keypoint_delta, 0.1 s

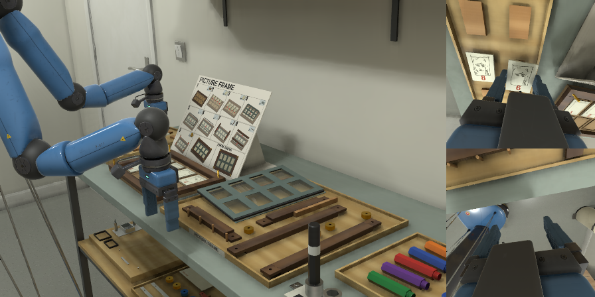R -170 529 1116, 0 100 0, 56 0 -83, 94. L -280 566 1944, 0 100 0, 58 0 -82, 55. Base. Camera 1470, -2 31 95, 100 5 0

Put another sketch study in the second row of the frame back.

R500500500 L493490468495501504503501495
